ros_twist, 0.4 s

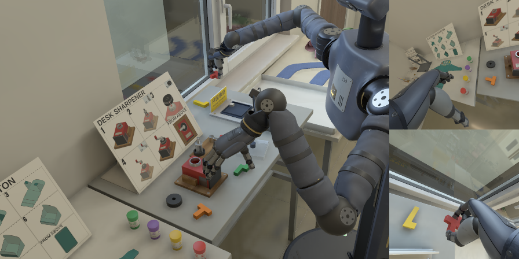R 450 -617 974, 1 -2 -100, 54 -84 3, 18, tips 15 23 124, 16 68 125, 6 44 67, -10 40 60, -21 41 54. L 512 262 1130, 0 0 -100, -100 0 0, 96, tips 15 12 123, 21 -106 124, 4 -106 125, -13 -107 122, -28 -104 102. Base. Camera 615 1111 1832, -2 -83 -55, -99 8 -8

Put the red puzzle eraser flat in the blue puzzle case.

right_twist: {linear: {x: -0.033, y: 0.082, z: 0.051}, angular: {x: 0.01, y: 0.01, z: 1.07}}
right_gripper: {position: 0.003}
right_thumb: {thumb_x: 0.000, thumb_y: 0.000, thumb_z: 0.000}
right_index: {index_x: 0.000, index_y: 0.000, index_z: 0.000}
right_middle: {middle_x: 0.000, middle_y: 0.000, middle_z: -0.009}
right_ring: {ring_x: 0.000, ring_y: 0.003, ring_z: -0.004}
right_little: {little_x: -0.001, little_y: 0.002, little_z: -0.006}
left_twist: {linear: {x: 0.000, y: 0.000, z: 0.000}, angular: {x: 0.00, y: 0.00, z: 0.00}}
left_gripper: {position: 0.096}
left_thumb: {thumb_x: 0.000, thumb_y: 0.000, thumb_z: 0.000}
left_index: {index_x: 0.000, index_y: 0.000, index_z: 0.000}
left_middle: {middle_x: 0.000, middle_y: 0.000, middle_z: 0.000}
left_ring: {ring_x: 0.000, ring_y: 0.000, ring_z: 0.000}
left_little: {little_x: 0.000, little_y: 0.000, little_z: 0.000}
cmd_vel: {linear: {x: 0.000, y: 0.000}, angular: {z: 0.000}}
